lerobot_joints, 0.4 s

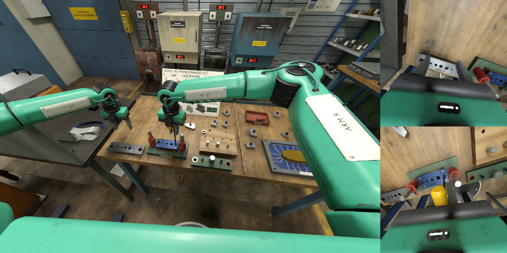R joints 100 4 -103 88 -79 77 -85, 537 104 162, 0 1 -100, -22 -98 -1, 19. L joints 93 61 -102 96 -89 80 -140, 596 395 114, -1 -1 -100, 8 -100 1, 68. Torso joints 683. Base. Head 3 46. Camera 137 7 615, 69 3 -72, 5 -100 0
{"right_j1.pos": 99.9, "right_j2.pos": 3.7, "right_j3.pos": -103.4, "right_j4.pos": 88.3, "right_j5.pos": -79.4, "right_j6.pos": 77.2, "right_j7.pos": -85.1, "right_grip.pos": 17, "left_j1.pos": 92.8, "left_j2.pos": 60.6, "left_j3.pos": -102.3, "left_j4.pos": 96.1, "left_j5.pos": -89.4, "left_j6.pos": 80.0, "left_j7.pos": -140.1, "left_grip.pos": 62, "t1.pos": 683.1, "forward.pos": 0.0, "left.pos": 0.0, "turn_left.pos": 0.0, "pan.pos": 2.9, "tilt.pos": 45.7}

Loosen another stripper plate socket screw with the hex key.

{"right_j1.pos": 102.5, "right_j2.pos": 3.2, "right_j3.pos": -106.5, "right_j4.pos": 88.8, "right_j5.pos": -76.6, "right_j6.pos": 74.3, "right_j7.pos": -38.4, "right_grip.pos": 10, "left_j1.pos": 92.8, "left_j2.pos": 60.7, "left_j3.pos": -102.3, "left_j4.pos": 96.2, "left_j5.pos": -89.4, "left_j6.pos": 80.0, "left_j7.pos": -140.1, "left_grip.pos": 62, "t1.pos": 683.2, "forward.pos": -0.1, "left.pos": 0.1, "turn_left.pos": 0.0, "pan.pos": 3.0, "tilt.pos": 45.7}
